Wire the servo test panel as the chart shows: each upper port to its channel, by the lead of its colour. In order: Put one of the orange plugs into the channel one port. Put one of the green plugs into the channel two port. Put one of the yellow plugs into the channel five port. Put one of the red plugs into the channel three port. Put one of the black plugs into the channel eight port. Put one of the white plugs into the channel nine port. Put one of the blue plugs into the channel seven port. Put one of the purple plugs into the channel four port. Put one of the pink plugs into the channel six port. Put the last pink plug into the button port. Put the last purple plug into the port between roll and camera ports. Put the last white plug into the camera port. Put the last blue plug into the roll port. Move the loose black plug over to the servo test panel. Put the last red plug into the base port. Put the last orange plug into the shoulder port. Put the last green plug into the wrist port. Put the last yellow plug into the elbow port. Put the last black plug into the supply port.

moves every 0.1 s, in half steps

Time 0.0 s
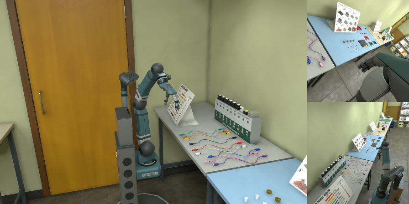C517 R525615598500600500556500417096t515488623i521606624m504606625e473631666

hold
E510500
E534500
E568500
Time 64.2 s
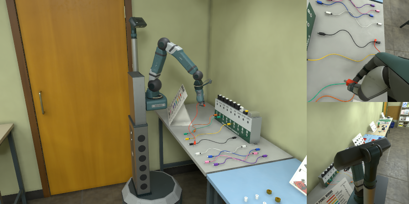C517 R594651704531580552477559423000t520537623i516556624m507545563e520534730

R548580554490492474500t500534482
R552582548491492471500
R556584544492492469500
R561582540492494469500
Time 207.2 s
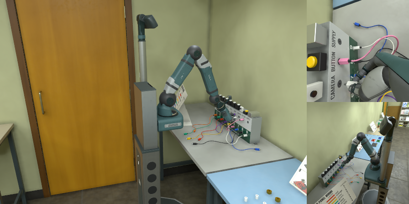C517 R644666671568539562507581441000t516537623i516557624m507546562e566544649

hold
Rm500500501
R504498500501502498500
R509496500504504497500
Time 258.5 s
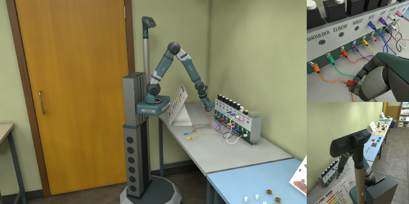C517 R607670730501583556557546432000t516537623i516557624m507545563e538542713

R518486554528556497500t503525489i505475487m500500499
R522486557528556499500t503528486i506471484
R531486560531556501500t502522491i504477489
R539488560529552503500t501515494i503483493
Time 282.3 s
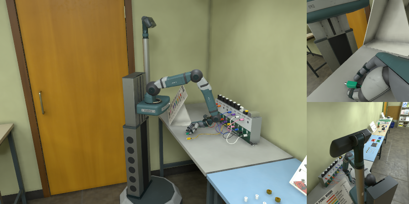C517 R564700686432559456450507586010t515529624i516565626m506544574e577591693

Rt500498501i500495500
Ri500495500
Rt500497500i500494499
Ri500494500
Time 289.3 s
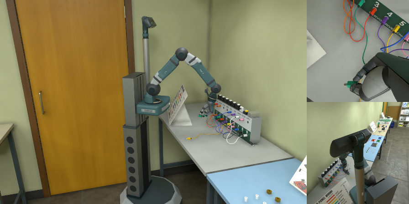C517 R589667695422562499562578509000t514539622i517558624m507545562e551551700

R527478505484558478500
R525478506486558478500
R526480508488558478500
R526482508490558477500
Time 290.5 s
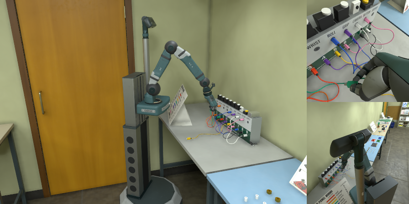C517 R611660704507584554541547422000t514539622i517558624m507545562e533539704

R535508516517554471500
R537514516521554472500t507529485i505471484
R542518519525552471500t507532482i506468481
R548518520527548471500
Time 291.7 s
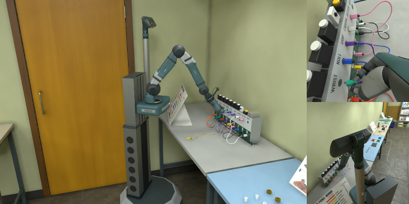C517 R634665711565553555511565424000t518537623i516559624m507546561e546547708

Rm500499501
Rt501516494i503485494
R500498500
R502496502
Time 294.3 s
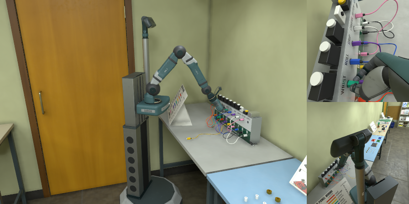C517 R639664713566552555510566425000t514539623i516559624m507545562e548548708

R508502501500500500500t501504499i501496499
R506502501t500498500i500502500
Rt500497500i500504500
Rt500490500i499507500m500500502
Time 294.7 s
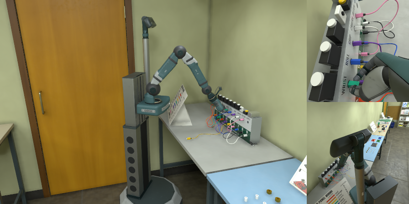C517 R640665713566552555510566425003t513536623i516562625m507545562e548548708

Rt501489500i499509500
R500500498t501490501i499505501m500499509
R495498495t501491501i499506501
R480490487500502500500i500504501m500499508
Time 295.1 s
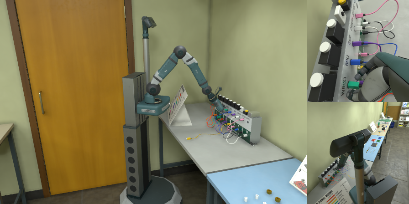C517 R639664712566552554510566425018t514524624i515570626m507544571e548548708

R461482476498502502500i500504500
R452474468489492508500i500503500
R449472464481478518500i500501500m500500502
R449474462474466527500
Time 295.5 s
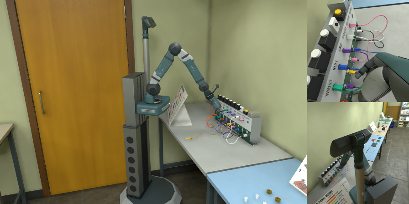C517 R628659705555563555512559420022t515521624i515573626m507543574e539543706

R450474460473458531500
R454478459475454531500
R459484463479450532500
R464490466482448534500
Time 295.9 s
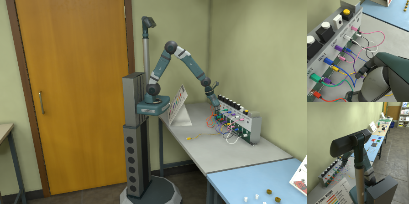C517 R617656697519582555529549418022t515521624i515573626m507543574e532539703

R464494468486446533500
R466498469491446530500
R468502469495446529500
R470506471499446529500
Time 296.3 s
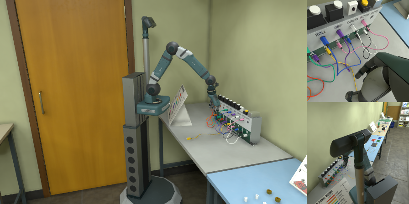C517 R608656690478585549549553431022t515521624i515573626m507543574e535540700

R471508473501444528500
R472510477505444528500
R472512477509444527500
R472514479512444524500
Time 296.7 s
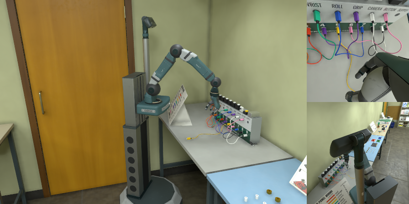C517 R600658684443575535561567458022t515521624i515573626m507543574e541545696

R472516479514444522500
R472518481518446521500
R472520481520446521500
R472520481524446520500
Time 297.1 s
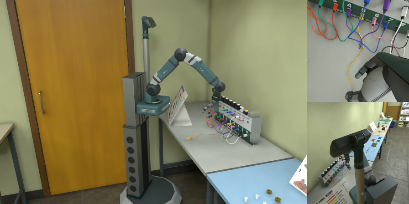C517 R593661679422560516560580494022t515521624i515573626m507543574e549551692

R471522483526448520500
R471522483527448518500
R471522483531448515500
R471524483533450514500
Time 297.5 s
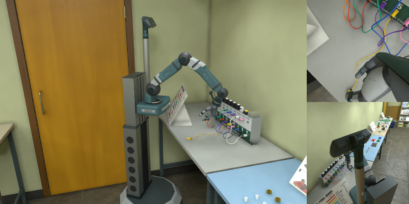C517 R586666674413549495544583533022t515521624i515573626m507543574e556558688

R470526481535452514500
R470528481539454513500
R470528481541456513500
R468530481543458511500
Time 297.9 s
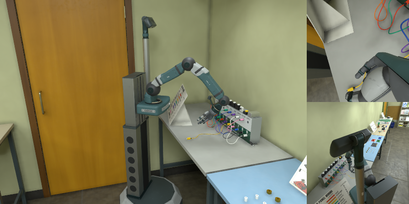C517 R579671669413544479519571568022t515521624i515573626m507543574e561567683

R466534480546460508500
R466536480548464508500
R468540477550466507500
R465546476554470505500
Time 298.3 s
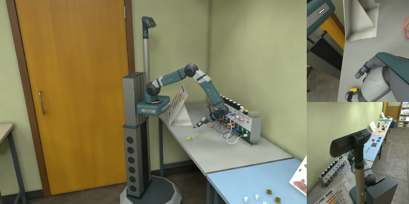C517 R572680664417549473494540592022t515521624i515573626m507543574e565577677

R468550477551474501500
R472552481547480500500
R479550485536486500500
R488542492520492499500
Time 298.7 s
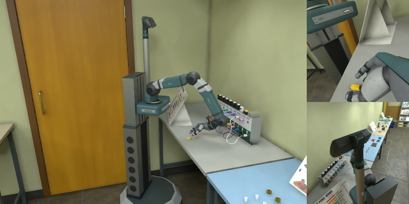C517 R566691660420557479481510598022t515521624i515573626m507543574e568590670

R493530497508498499500
R498514500
hold
hold
hold
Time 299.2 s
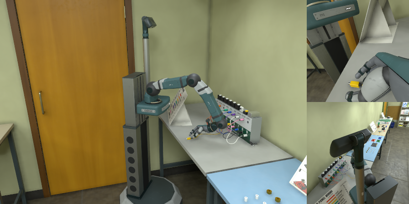C517 R566694659421558480481508598022t515521624i515573626m507543574e569593668

R494508511500498500500t500505500i500494500
R487516519500496500500
R489522518500496498500i500493500
R492524512t500504500i500493500
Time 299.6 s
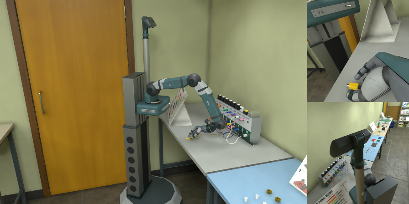C517 R564697663421558478479508597015t515525624i515568626m507543574e569594670

R495522505t500504500
R496516503t500504500
Rt500502500i500496499
R500506500t501508498i501491497m500500498
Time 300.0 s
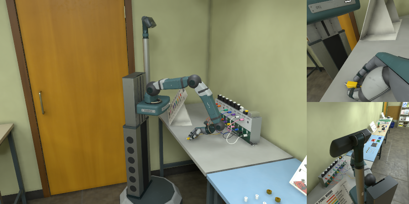C517 R563700663422558477478508597008t515529624i516562626m507543574e570596670

Rt502517494i503481493m500500497
Rt503529488i505471486m500500497
Rt504534483i506468481m500500497
Rm500500497
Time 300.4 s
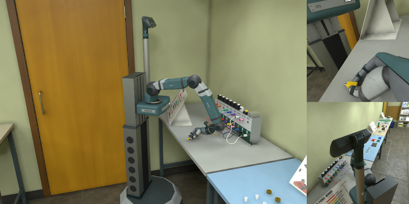C517 R563701663422558477478509597000t516535623i517555623m507543571e570596670

Rt503528487i505474486m500500497
Rt502520492i503480491m500500497
Rt501515495i502485494m500500497
Rt502519493i503481492m500500497
Rt503523491i504477489m500500497
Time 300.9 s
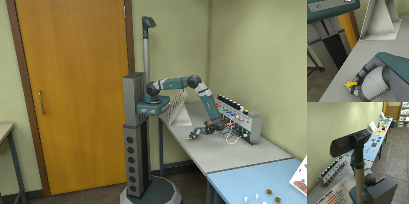C517 R563701663422558477478509597000t515534623i517555624m507544567e570596670

Rt502512496i502488495m500500499
R500500500t500501500i499500500m500500502
Rt500498500i499503500m500500502
Rt500496500i499504500
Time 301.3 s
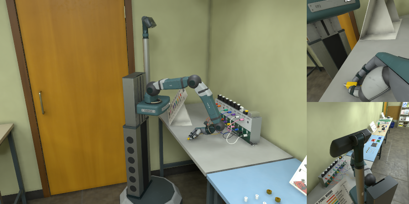C517 R563701663422558477478509597002t515533624i517557625m507543567e570596670

Rt500490500i499512500m500500502
Rt500487500i498517500m500501503
Rt500491501i498519501m499501504
Ri498517501m499500505
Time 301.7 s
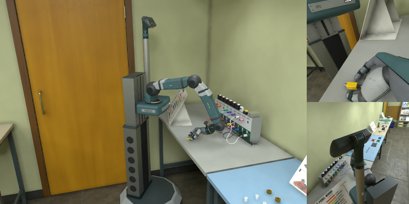C517 R563701663422558477478509597020t515521624i516568624m507544570e570596670

Ri498514501
Ri497513501
R500502502m500500501
R500496502i497509501
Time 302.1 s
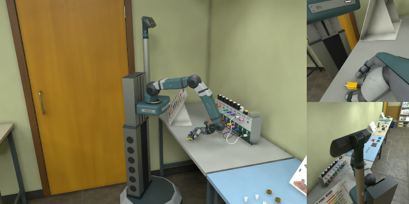C517 R563700663422558478478508597024t515520624i516575624m506544573e570596670

R502490498i497508501
R506482491500502500500i498504501
R509476484500504502500i500495501
R511476482i502491500
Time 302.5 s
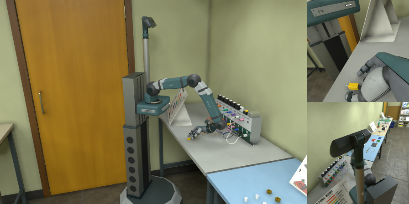C517 R565697661421558479480508598028t515520624i513582626m506544574e569594669

R510482486500502500500i502491500
hold
R500498500
hold
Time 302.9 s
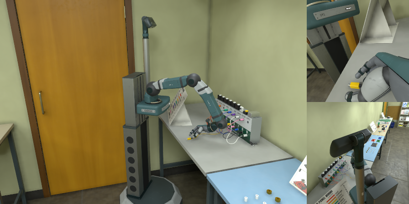C517 R566694660421558480481508598023t515520624i515574626m506544574e568593669

hold
R495508509500498498500t500504500i500493500
R489516516501494496500
R489522516501494494500t500504500i500493500
